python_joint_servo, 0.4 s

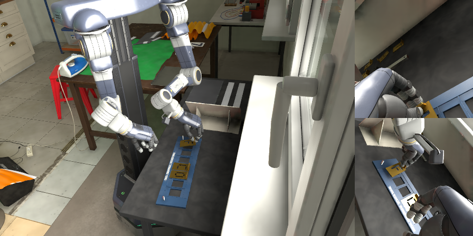R joints 21 -5 15 117 41 -111 -79, 307 -237 851, -1 1 -100, 50 87 0, 20, tips 15 29 124, 23 64 126, 6 65 125, -10 40 66, -21 39 59. L joints -9 16 -63 87 -27 -105 99, 356 -3 773, 5 7 -100, -82 -57 -8, 0, tips 15 -40 125, 24 -54 125, 6 -53 126, -10 -42 56, -22 -42 51. Torso joints 599. Base. Camera 1010 -740 1579, -58 57 -57, 73 67 -7
right.servo_j([0.359, -0.079, 0.259, 2.050, 0.724, -1.943, -1.377])
right.gripper.move(0.020)
right.move_thumb(0.015, 0.029, 0.124)
right.move_index(0.023, 0.064, 0.126)
right.move_middle(0.006, 0.065, 0.125)
right.move_ring(-0.010, 0.040, 0.066)
right.move_little(-0.021, 0.039, 0.059)
left.servo_j([-0.156, 0.274, -1.096, 1.521, -0.472, -1.840, 1.731])
left.gripper.move(0.000)
left.move_thumb(0.015, -0.040, 0.125)
left.move_index(0.024, -0.054, 0.125)
left.move_middle(0.006, -0.053, 0.126)
left.move_ring(-0.010, -0.042, 0.056)
left.move_little(-0.022, -0.042, 0.051)
torso.move(0.599)
base.move(0.000, 0.000, 0.000)

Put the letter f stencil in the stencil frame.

right.gripper.move(0.021)
right.move_middle(0.006, 0.064, 0.125)
right.move_ring(-0.010, 0.041, 0.065)
left.servo_j([-0.177, 0.285, -1.082, 1.482, -0.451, -1.842, 1.756])
left.move_thumb(0.017, -0.055, 0.119)
left.move_index(0.022, -0.048, 0.123)
left.move_middle(0.006, -0.046, 0.122)
left.move_ring(-0.011, -0.042, 0.056)
left.move_little(-0.022, -0.042, 0.050)
